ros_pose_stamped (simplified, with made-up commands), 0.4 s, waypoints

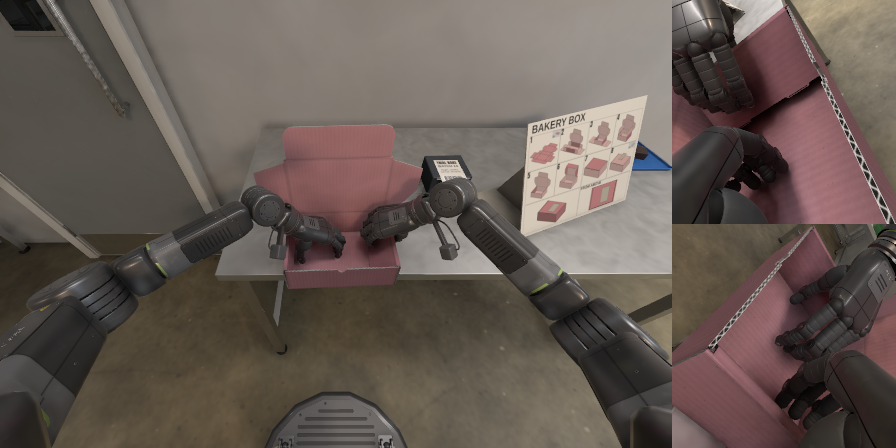R 496 -121 846, 30 0 -95, -4 100 -1, 40, tips 15 22 124, 21 78 125, 4 76 125, -13 73 122, -27 75 109. L 468 39 816, 1 -1 -100, -21 98 -1, 75, tips 16 -1 124, 21 -90 125, 4 -90 125, -13 -91 122, -27 -91 109. Base. Head 0 48. Camera 81 -1 1398, 65 0 -76, 0 -100 0
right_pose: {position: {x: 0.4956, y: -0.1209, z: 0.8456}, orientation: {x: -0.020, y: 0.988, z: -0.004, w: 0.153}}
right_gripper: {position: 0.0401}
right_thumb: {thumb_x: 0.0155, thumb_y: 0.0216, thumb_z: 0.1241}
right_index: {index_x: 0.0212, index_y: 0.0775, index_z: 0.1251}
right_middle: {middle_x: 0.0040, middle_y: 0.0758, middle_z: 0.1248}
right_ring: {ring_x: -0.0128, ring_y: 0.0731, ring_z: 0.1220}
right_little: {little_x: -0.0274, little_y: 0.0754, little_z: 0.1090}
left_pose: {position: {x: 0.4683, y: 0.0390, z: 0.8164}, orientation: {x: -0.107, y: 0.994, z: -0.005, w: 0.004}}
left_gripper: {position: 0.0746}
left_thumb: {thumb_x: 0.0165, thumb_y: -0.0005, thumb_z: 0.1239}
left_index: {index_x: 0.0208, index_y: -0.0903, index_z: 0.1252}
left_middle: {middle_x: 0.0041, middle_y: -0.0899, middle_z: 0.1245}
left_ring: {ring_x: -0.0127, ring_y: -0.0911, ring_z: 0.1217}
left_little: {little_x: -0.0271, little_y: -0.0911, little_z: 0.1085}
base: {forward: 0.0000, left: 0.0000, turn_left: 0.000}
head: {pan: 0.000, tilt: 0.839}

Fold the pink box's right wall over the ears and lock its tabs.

right_pose: {position: {x: 0.4994, y: -0.1247, z: 0.8387}, orientation: {x: -0.030, y: 0.986, z: -0.016, w: 0.164}}
right_gripper: {position: 0.0191}
right_thumb: {thumb_x: 0.0147, thumb_y: 0.0280, thumb_z: 0.1237}
right_index: {index_x: 0.0212, index_y: 0.0716, index_z: 0.1251}
right_middle: {middle_x: 0.0040, middle_y: 0.0728, middle_z: 0.1248}
right_ring: {ring_x: -0.0127, ring_y: 0.0702, ring_z: 0.1220}
right_little: {little_x: -0.0275, little_y: 0.0714, little_z: 0.1090}
left_pose: {position: {x: 0.4668, y: 0.0416, z: 0.8045}, orientation: {x: -0.106, y: 0.994, z: -0.008, w: 0.002}}
left_gripper: {position: 0.0709}
left_thumb: {thumb_x: 0.0146, thumb_y: -0.0037, thumb_z: 0.1248}
left_index: {index_x: 0.0208, index_y: -0.0890, index_z: 0.1254}
left_middle: {middle_x: 0.0041, middle_y: -0.0905, middle_z: 0.1256}
left_ring: {ring_x: -0.0127, ring_y: -0.0909, ring_z: 0.1217}
left_little: {little_x: -0.0274, little_y: -0.0927, little_z: 0.1088}
base: {forward: 0.0002, left: -0.0001, turn_left: 0.000}
head: {pan: -0.003, tilt: 0.837}
